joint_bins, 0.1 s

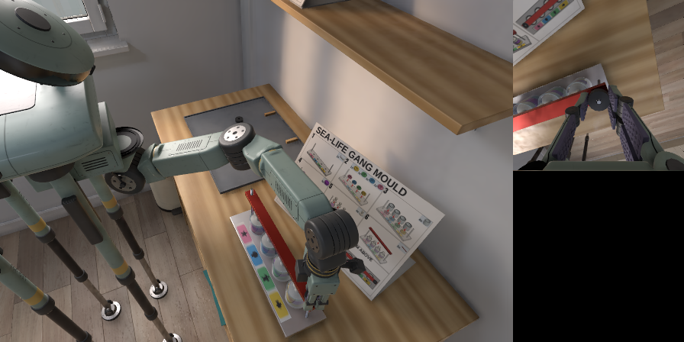R joints 25 110 87 64 72 102 -71, 538 -526 146, 0 1 -100, -36 -93 0, 31. Torso joints 616. Base. Camera 308 -755 853, 27 64 -72, 92 -40 -1

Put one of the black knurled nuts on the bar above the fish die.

128 126 125 128 131 130 171 60 128 128 128 128
